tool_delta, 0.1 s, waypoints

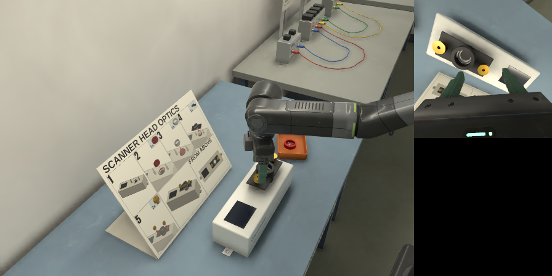R 124 699 753, 0 100 1, 5 1 -100, 76. Base. Camera 1666, -2 62 79, 100 3 0

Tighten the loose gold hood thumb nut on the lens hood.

R513495476515503450503 B499500500
